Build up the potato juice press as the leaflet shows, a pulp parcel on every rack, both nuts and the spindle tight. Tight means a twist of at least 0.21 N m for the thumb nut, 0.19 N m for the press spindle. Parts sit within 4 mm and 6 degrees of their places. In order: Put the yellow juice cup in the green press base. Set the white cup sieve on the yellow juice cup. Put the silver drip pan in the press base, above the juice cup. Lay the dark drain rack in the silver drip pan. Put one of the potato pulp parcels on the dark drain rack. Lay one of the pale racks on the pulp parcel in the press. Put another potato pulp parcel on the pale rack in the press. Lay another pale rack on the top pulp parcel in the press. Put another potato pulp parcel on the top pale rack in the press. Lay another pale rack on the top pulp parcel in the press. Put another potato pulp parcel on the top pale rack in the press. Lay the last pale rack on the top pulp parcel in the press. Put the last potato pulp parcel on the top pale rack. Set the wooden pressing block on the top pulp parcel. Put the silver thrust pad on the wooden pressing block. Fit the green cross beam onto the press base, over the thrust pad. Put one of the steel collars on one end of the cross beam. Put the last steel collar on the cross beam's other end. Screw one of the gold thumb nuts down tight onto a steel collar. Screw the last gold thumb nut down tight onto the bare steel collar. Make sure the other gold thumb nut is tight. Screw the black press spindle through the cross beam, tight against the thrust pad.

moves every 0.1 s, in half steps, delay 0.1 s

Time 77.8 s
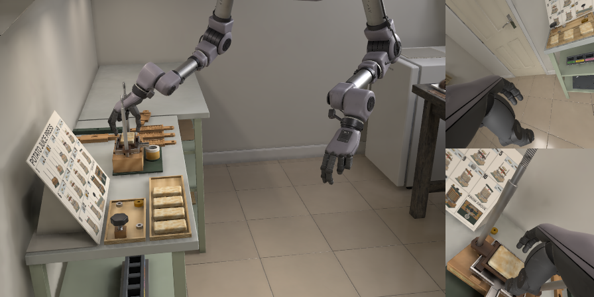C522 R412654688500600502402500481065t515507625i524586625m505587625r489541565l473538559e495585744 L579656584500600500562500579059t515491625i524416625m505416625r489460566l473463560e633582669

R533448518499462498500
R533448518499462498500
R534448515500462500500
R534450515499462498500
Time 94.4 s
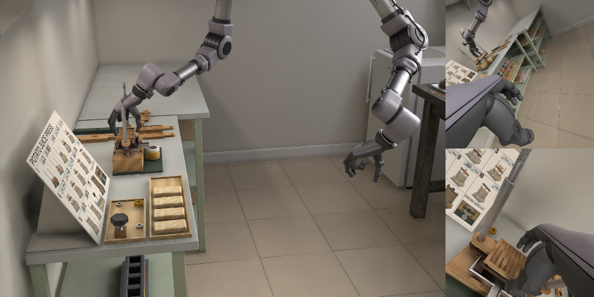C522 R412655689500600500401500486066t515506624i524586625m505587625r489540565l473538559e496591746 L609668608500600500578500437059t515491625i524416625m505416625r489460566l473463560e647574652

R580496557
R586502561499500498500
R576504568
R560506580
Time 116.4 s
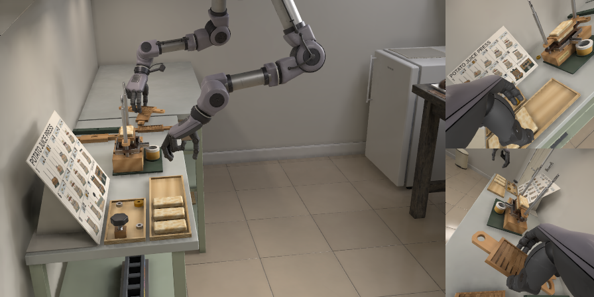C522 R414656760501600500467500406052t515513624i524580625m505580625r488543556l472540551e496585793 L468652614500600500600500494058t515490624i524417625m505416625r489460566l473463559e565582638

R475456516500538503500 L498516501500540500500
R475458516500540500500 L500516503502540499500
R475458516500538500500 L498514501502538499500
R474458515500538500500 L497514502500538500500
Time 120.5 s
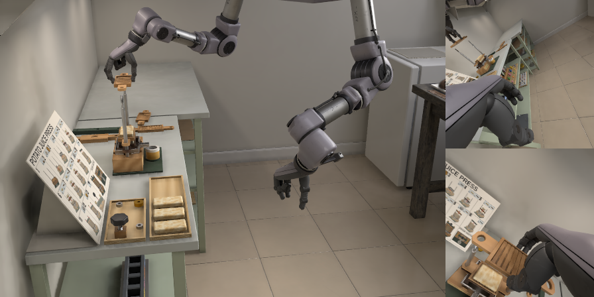C522 R412608689500600500401500487052t515513624i524580625m505580625r488543556l472541551e500586737 L548667570500600500551500414058t515490624i524417625m505416625r489460566l473463559e605588603

hold
hold
hold
R500518493498500501500
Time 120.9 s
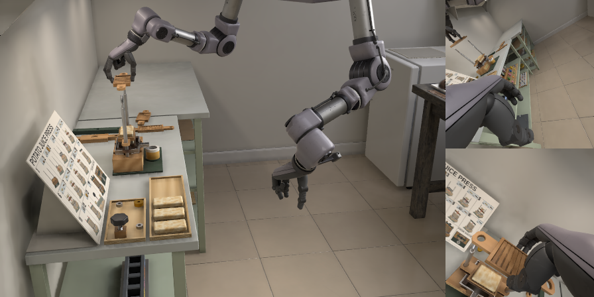C522 R411608690500600500401500487052t515513624i524580625m505580625r488543556l472541551e499586737 L548667570500600500551500414058t515490624i524417625m505416625r489460566l473463559e604588603

R500538487497498500500
R503552488497498500500
R502552496
R500552500
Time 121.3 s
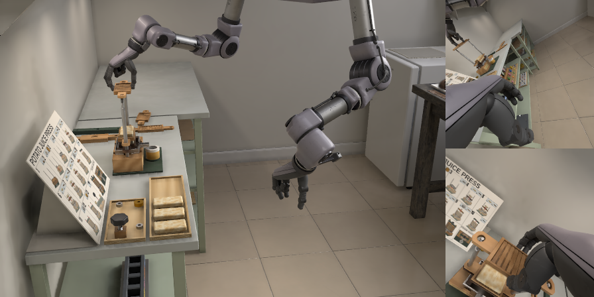C522 R412616688501600499401500486052t515513624i524580625m505580625r488543556l472541551e502587735 L548667570500600500551500414058t515490624i524417625m505416625r489460566l473463559e604588603

R500546500
R500534500
R501522502
hold
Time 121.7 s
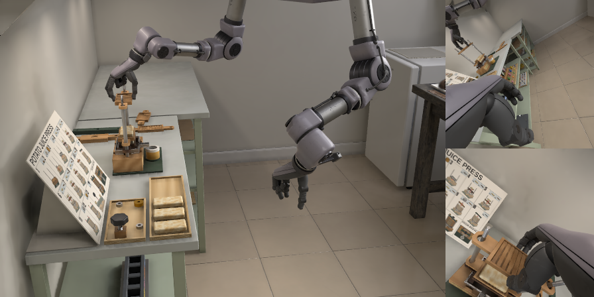C522 R412625688500600498401500486052t515513624i523580625m505580625r488543556l472541551e505588733 L548667570500600500551500414058t515490624i524417625m505416625r489460566l473463559e604588603

R501508502
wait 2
R502508499
R502510499
R500510500
R498510501t503533493i499484498m500487498
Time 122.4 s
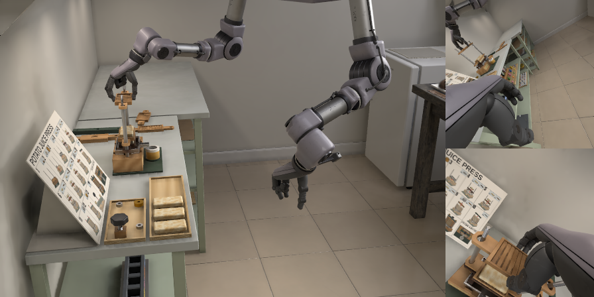C522 R411625687500600499401500487052t515512624i523579625m505579625r488543556l472541551e505588733 L548668570500600500551500414058t515490624i524417625m505416625r489460566l473463559e604588603

R499510506
R502510506
R505508504
R504500499500502500500
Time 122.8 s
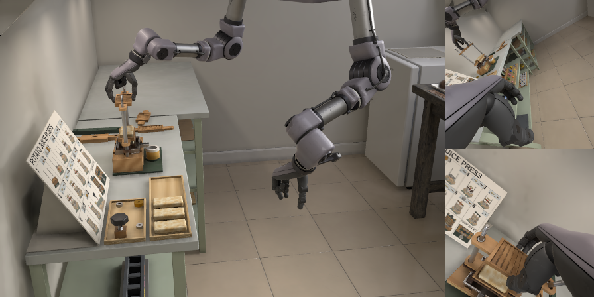C522 R411626688500600499401500487052t514513624i523580625m505580626r488543556l472541551e505588734 L548668570500600500551500414058t515490624i524417625m505416625r489460566l473463559e604588603

R503498498t503530493m500485496
R502500496
hold
R499500498
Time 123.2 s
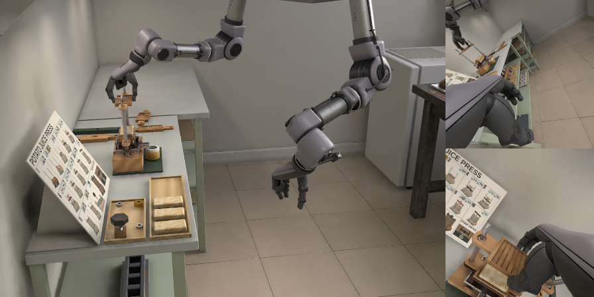C522 R412626688500600499401500488052t514514624i524581625m505581626r488543556l472541551e506588733 L548667570500600500551500414058t515490624i524417625m505416625r489460566l473463559e604588603

hold
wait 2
R500490500t504529494
R502482499500498500500
R502486499i499484497
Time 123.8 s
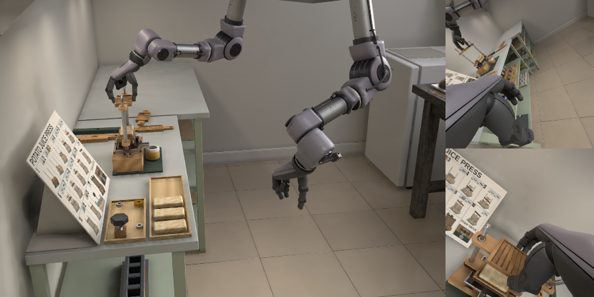C522 R412625688500600499401500488052t514513624i524580625m505581626r488543556l472541551e505588733 L548667570500600500551500414058t515490624i524417625m505416625r489460566l473463559e604588603

R500494500m500486497
hold
hold
Rt502531493
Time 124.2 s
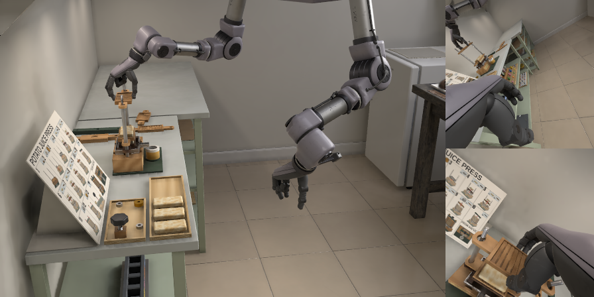C522 R412624688500600499401500487052t515513624i523580625m505580625r488543556l472541551e505588734 L548667570500600500551500414058t515490624i524417625m505416625r489460566l473463559e604588603

hold
hold
R498500501
hold
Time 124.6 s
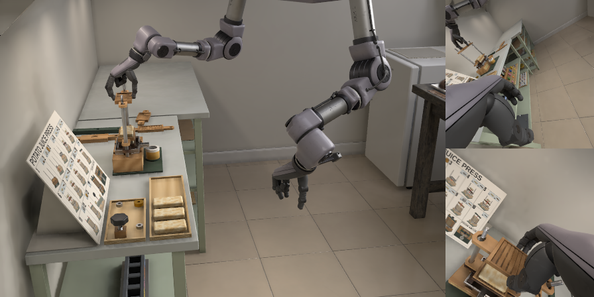C522 R412624688500600499401500487052t515513624i524580625m505580626r488543556l472541551e505588734 L548667570500600500551500414058t515490624i524417625m505416625r489460566l473463559e604588603

hold
hold
R500504500502500499500
R500510500
R499508498502500499500
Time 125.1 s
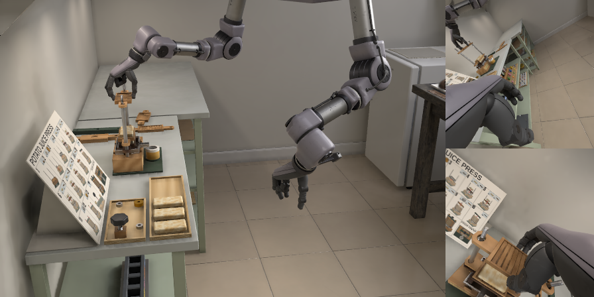C522 R412624688501600499401501487052t514513624i524580625m505580626r488543556l472541551e505588734 L548667570500600500551500414058t515490624i524417625m505416625r489460566l473463559e604588603

R498504497
hold
R497500500
R498500504
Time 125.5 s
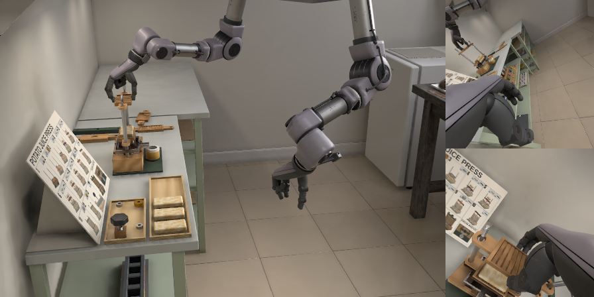C522 R411625688501600500401501487052t514513624i524580625m505580626r488543556l472541551e505588732 L548667570500600500551500414058t515490624i524417625m505416625r489460566l473463559e604588603

hold
R502500503
R506500501
R503500498
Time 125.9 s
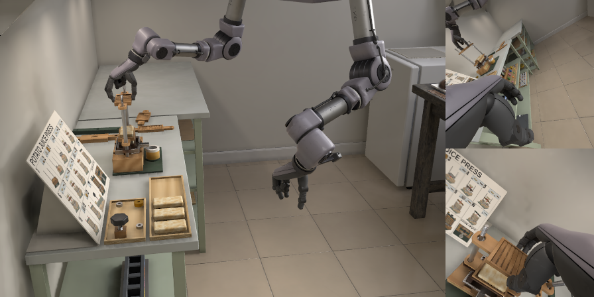C522 R411625688501600500401501487052t514513624i524580625m505580626r488543556l472541551e504588733 L548667570500600500551500414058t515490624i524417625m505416625r489460566l473463559e604588603

R502502496t504530494
R500502497
R498502501
hold
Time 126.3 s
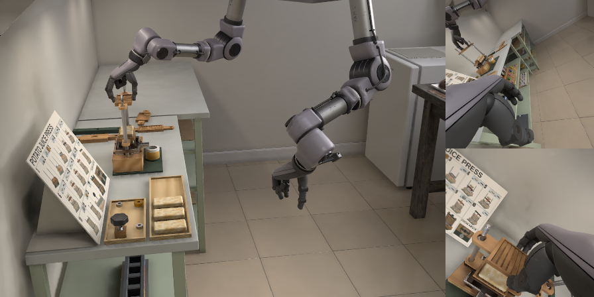C522 R412625688501600500401501487052t515513624i524580625m505581626r488543556l472541551e505588733 L548667570500600500551500414058t515490624i524417625m505416625r489460566l473463559e604588603

hold
hold
R500518500
R500536500501502502500
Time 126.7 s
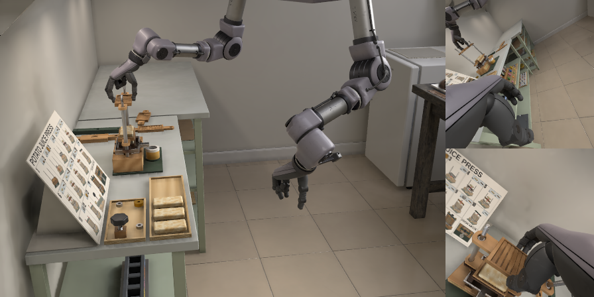C522 R411626688501600500401501487052t515513624i524580625m505580626r488543556l472541551e505588733 L548667570500600500551500414058t515490624i524417625m505416625r489460566l473463559e604588603

R500554500t503531493i499483498
R500560500
R500564500
R500564500
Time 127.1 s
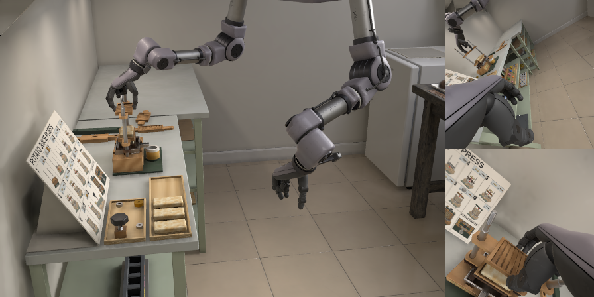C522 R411636688501600500401501487052t515513624i523580625m505580626r488543556l472541551e507589730 L548667570500600500551500414058t515490624i524417625m505416625r489460566l473463559e604588603

R500562500500500500500
R500556500
R500542500
R500526500
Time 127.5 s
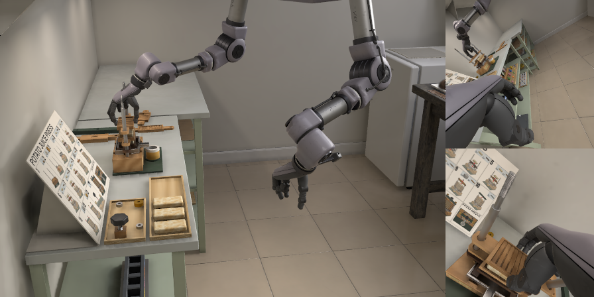C522 R411648688501600500401501487052t515513624i523580625m505580626r488543556l472541551e507590727 L548667570500600500551500414058t515490624i524417625m505416625r489460566l473463559e604588603

R500512500
R500504500
hold
hold
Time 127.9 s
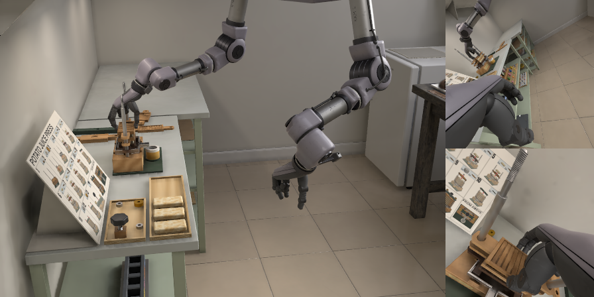C522 R411652688501600500401501487053t515513624i523580625m505580626r488543556l472541551e508590726 L548667570500600500551500414058t515490624i524417625m505416625r489460566l473463559e604588603

Rt501516498i499492499m500493499
Rt501500500i500499500m500499500
Rt500499500i500501500m500501500
hold
Rt500501500i500501500m500501500
Rt500499500i500501500m500501500
Rt500496500i500505500m500505500
Rt500495500r500498504l500498504
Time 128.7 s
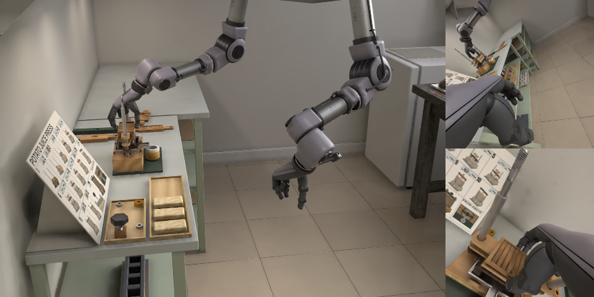C522 R411652688501600500401501487058t515510624i524583625m505583626r488543556l472541551e508590726 L548667570500600500551500414058t515490624i524417625m505416625r489460566l473463559e604588603

Rt500498500i500502500m500502500r500497507l500499504
Rt500501500i500499500m500499500r500497507l500499504
R500484500t500499500i500501500m500501500r500499505l500499504
R500454500t500499500r500500503l500499504
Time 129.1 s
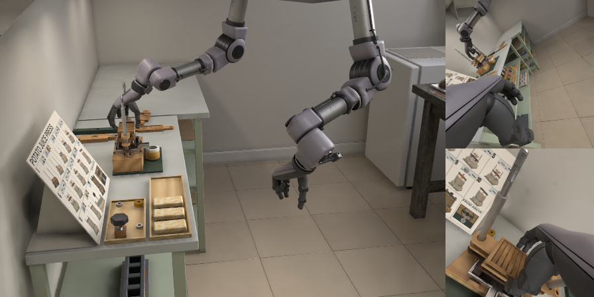C522 R411652688501600500401501487064t515507624i524586626m505586626r489540563l473539555e508590726 L548667570500600500551500414058t515490624i524417625m505416625r489460566l473463559e604588603

R500424500l500499503
R500406500r500500501l500499502
R498396501
R498396501
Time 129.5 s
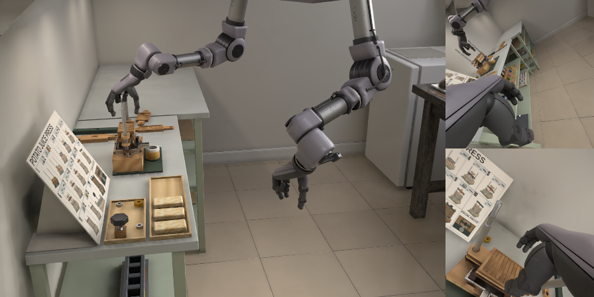C522 R411635688500600500401500488066t515506624i524587626m505587626r489540566l473538559e507589730 L548667570500600500551500414058t515490624i524417625m505416625r489460566l473463559e604588603

R500398500
R499396498
R500412500
R500432500
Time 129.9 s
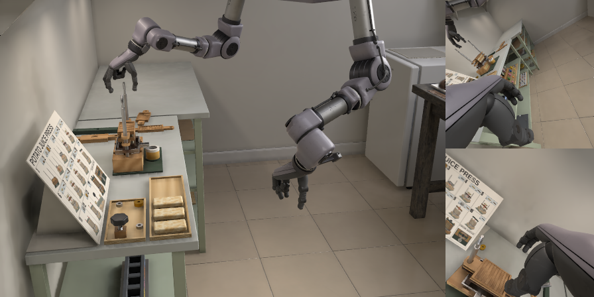C522 R411614688500600500401500487066t515506624i524587626m505587626r489540566l473537559e503588734 L548667570500600500551500414058t515490624i524417625m505416625r489460566l473463559e604588603

R500456500
R500480500
hold
hold
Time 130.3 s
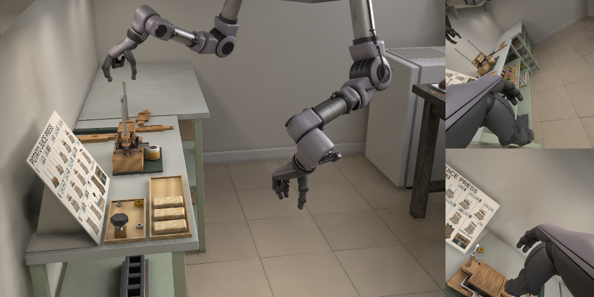C522 R411606688501600500401501487066t515506624i524587626m505587626r489540566l473537559e499586735 L548667570500600500551500414058t515490624i524417625m505416625r489460566l473463559e604588603

hold
B502497497
B509490487
B519481474
B528471461
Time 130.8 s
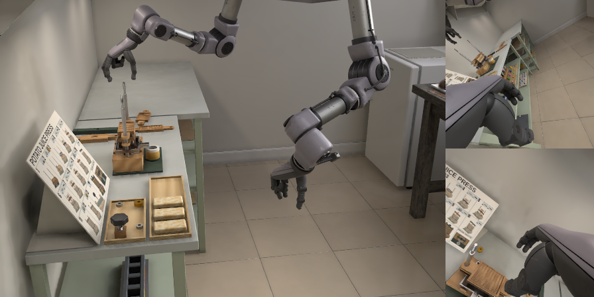C522 R410607690501600500401501489066t515506624i524587626m505587626r489540566l473537559e497586736 L546667570500600500550500413058t515490624i524417625m505416625r489460566l473463559e602588603

B535462450
B540456443
B543453439
B543453439
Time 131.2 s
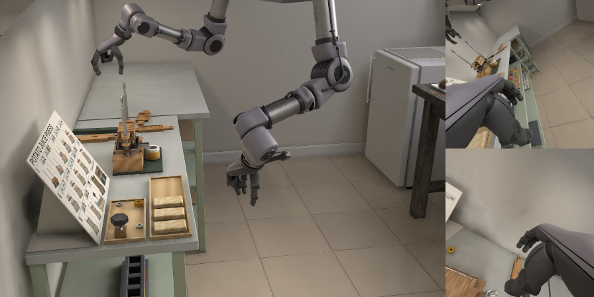C522 R394607715501600500400501502066t515506624i524587626m505587626r489540566l473537559e486586749 L511667578500600500538500407058t515490624i524417625m505416625r489460566l473463559e572588603

B540456442
B536461448
B531467455
B523476467
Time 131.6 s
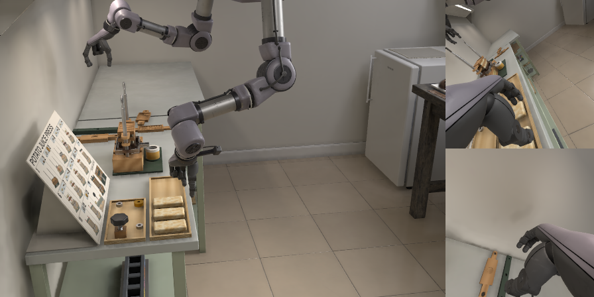C522 R378606749501600500402501519066t515506624i524587626m505587626r489540566l473537559e475586766 L470667594500600500522500402058t515490624i524417625m505416625r489460566l473463559e534588608

B513486481
hold
hold
hold
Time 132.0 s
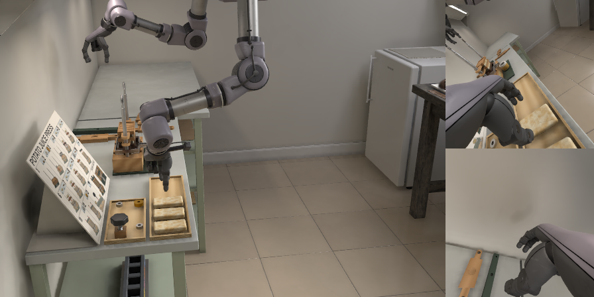C522 R373606763501600500403501525066t515506624i524587626m505587626r489540566l473537559e472586773 L455667602500600500515500401058t515490624i524417625m505416625r489460566l473463559e520588611

hold
hold
hold
L500526503
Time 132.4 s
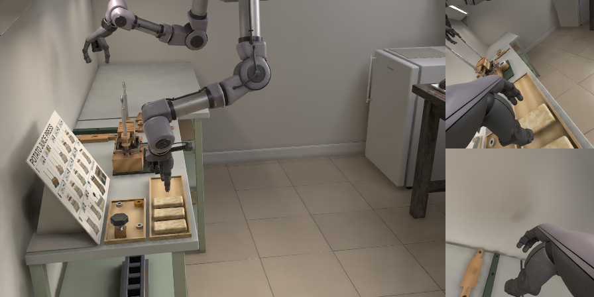C522 R374606762501600500403501525066t515506624i524587626m505587626r489540566l473537559e472586773 L456667601500600500516500401058t515490624i524417625m505416625r489460566l473463559e521588611

L499552506
L498558507
L500552503
L500542500
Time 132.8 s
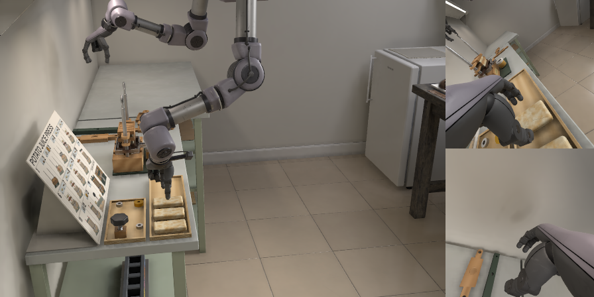C522 R374606762501600500403501525066t515506624i524587626m505587626r489540566l473537559e472586773 L456676602500600500515500401058t515490624i524417625m505416625r489460566l473463559e516588613

L500530500t500498500i500502500m500502500
L499516498t500495500i500505500m500505500
L500508500t500492500i499508500m500509500
Lt500490500i499510500m500510500
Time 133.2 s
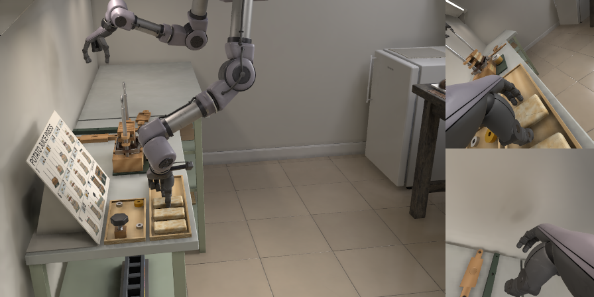C522 R374606762501600500403501525066t515506624i524587626m505587626r489540566l473537559e472586773 L456683602500600500515500401054t515488625i524419625m505418625r489460566l473463559e510588614

Lt500499500i500501500m500501500
L500500500t501493499i500502500m500502499r500500499l500500499
Lt501484497i500505499m500505498r500500497l500500497
Lt502479496i499509498m500509497
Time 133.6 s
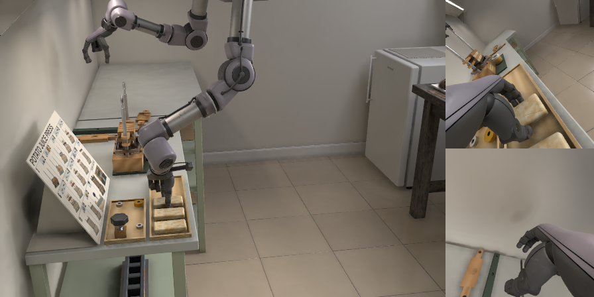C522 R374607762501600500403501525066t515506624i524587626m505587626r489540566l473537559e472586773 L456683602500600500515500401045t515483624i523424626m505423625r489460565l473463559e510588614

Lt501481496r500500497l500500497
Lt502479496i499513498m500512497r500500497l500500498
L502500499l500500498
Li499512498r500500497l500500498
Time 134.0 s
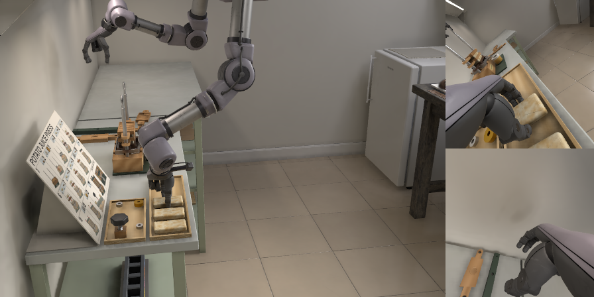C522 R374607762501600500403501525066t515506624i524587626m505587626r489540566l473537559e472586773 L456683602500600500515500401042t515482624i523425625m505424625r489460561l473463555e510588614

Lt502478495l500499498
Lr500499497l500499498
hold
L500482500
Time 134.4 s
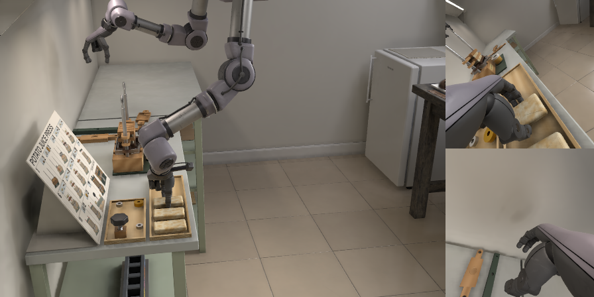C522 R374606762501600500403501525066t515506624i524587626m505587626r489540566l473537559e472586773 L456683602500600500515500401042t515482624i523425625m505425625r488459558l473462553e510588614

L500450500r500499499l500499499
L503430500
L502434499
L500454500r500499499l500499499
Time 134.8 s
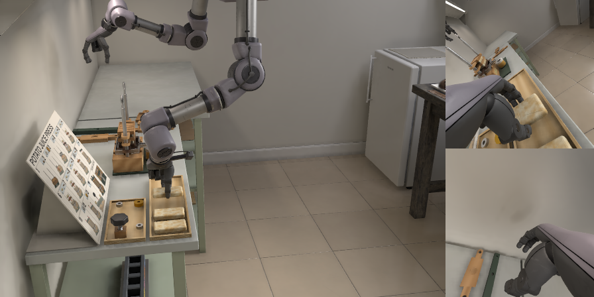C522 R374607762501600500403501525066t515506624i524587626m505587626r489540566l473537559e472586773 L456673602500600500515500401042t515482624i523425625m505425625r488458556l472461552e517588613

L498478501
hold
hold
hold
hold
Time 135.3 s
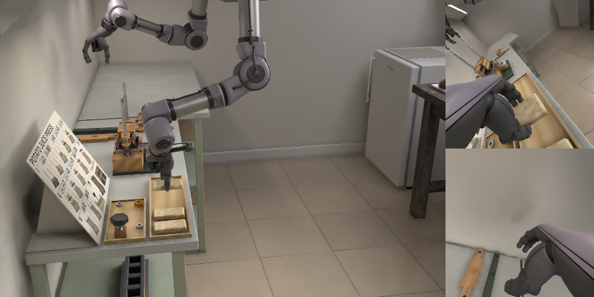C522 R374606762501600500403501525066t515506624i524587626m505587626r489540566l473537559e472586773 L456668602500600500516500401042t515482624i523425625m505425625r488457556l472460551e521588612

B499500499
B496495494
B490487482
B481476468
B474467456
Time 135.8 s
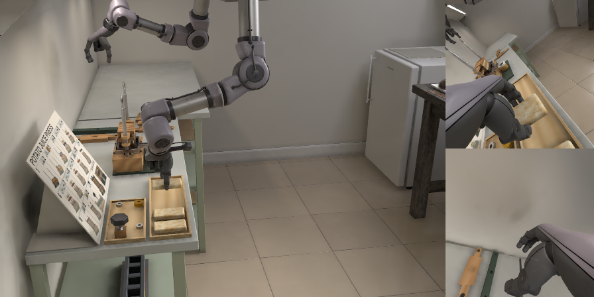C522 R376607767501600500404501527066t515506624i524587626m505587626r489540566l473537559e475586776 L455668605500600500513500401042t515482624i523425625m505425625r488457555l472460551e520588614

L504502505 B467460446
B462455438
B458450431
B457448428
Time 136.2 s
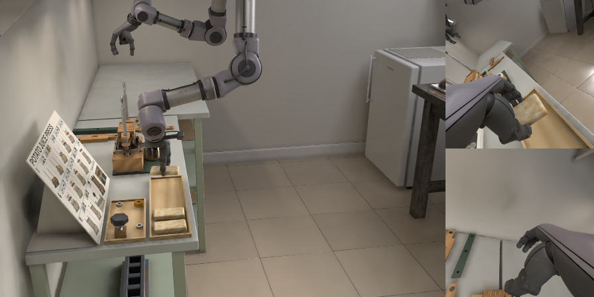C522 R397606805501600500409501541066t515506624i524587626m505587626r489540566l473537559e496586799 L451668633500600500498500400042t515482624i523425625m505425625r488457555l472460551e517588632

B457449429
B459452433
B462455437
B467460444
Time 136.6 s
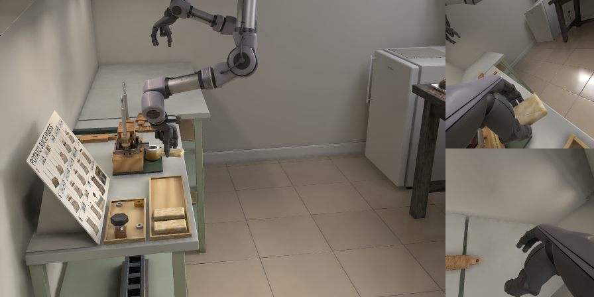C522 R435606851501600499419501559066t515506624i524587626m505587626r489540566l473537559e531586825 L453668672500600500478500402042t515482624i523425625m505425625r488457555l472460551e517588657

B473467455
B480475466
B488485480
hold
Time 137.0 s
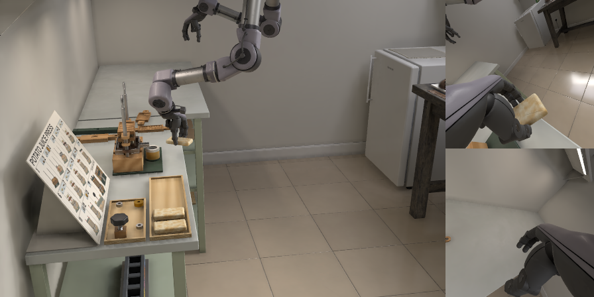C522 R466606877501600499428501570066t515506624i524587626m505587626r489540566l473537559e557586838 L459669697500600500465500406042t515482624i523425625m505425625r488457555l472460551e520588674

hold
hold
hold
hold
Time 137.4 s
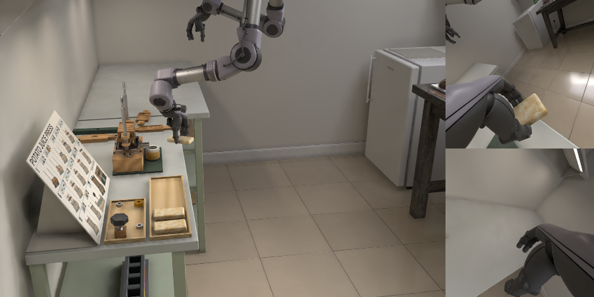C522 R469607878501600499429501571066t515506624i524587626m505587626r489540566l473537559e559586839 L459668699500600500464500407042t515482624i523425625m505425625r488457555l472460551e520588675

hold
R504510492500490500500 L493492498500490500500
R509522486500478500500 L485486496500478500500
R514532479500468500500 L478480491500468500500
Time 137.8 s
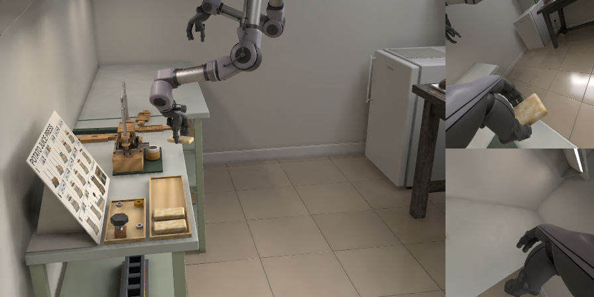C522 R469607878501600500427501569066t515506624i524587626m505587626r489540566l473537559e560586839 L459668699500600500466500406042t515482624i523425625m505425625r488457555l472460551e520588674

R515534476500464500500 L474476492500464500500
R516536475500462500500 L471474492500462500500
R518538474498462501500 L470474493500460500500
R517538472498462501500 L471476492500460500500
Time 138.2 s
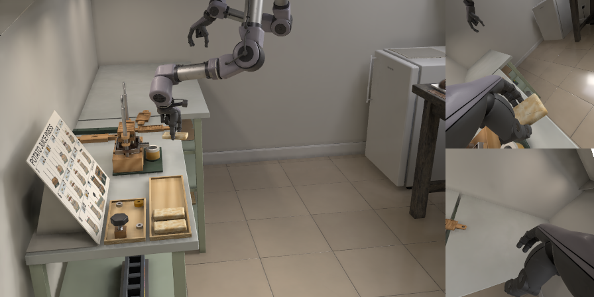C522 R472614874501600500413501549066t515506624i524587626m505587626r489540566l473537559e569585840 L454663697500600500490500400042t515482624i523425625m505425625r488457555l472460551e522586669

R518538474498462501500 L472476493501460502500
R515538474500462500500 L471474492501462502500
R516538475500462500500 L472474493500462500500
R515538474498460501500 L470474493500460500500
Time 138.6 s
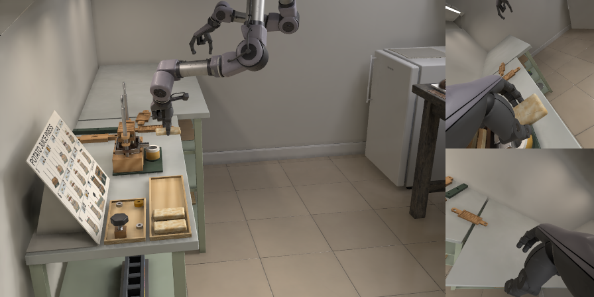C522 R476622868501600500403501523066t515506624i524587626m505587626r489540566l473537559e577583842 L448658696500600500519500402042t515482624i523425625m505425625r488457555l472460551e525584664

R516538475498460501500 L470474493500460500500
R516538475500462500500 L472476493500462500500
R516538475500462500500 L470474490500460503500
R515536474498462501500 L471476492500460503500
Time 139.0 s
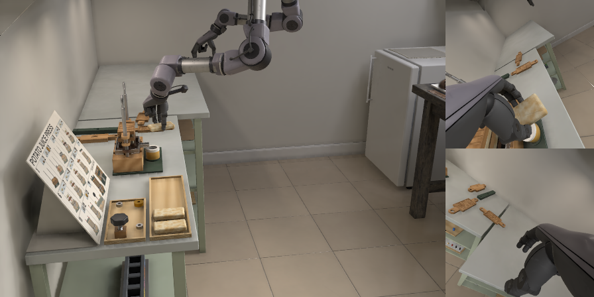C522 R479630863501600501400501495066t515506624i524587626m505587626r489540566l473537559e580581843 L442653694501600500546500411042t515482624i523425625m505425625r488457555l472460551e527583662

R516536475497462500500 L471480494500462500500
R516538475499462498500 L468482494500462500500
R515538476500462500500 L467482492500460500500
R515538474500460500500 L470484493500460500500
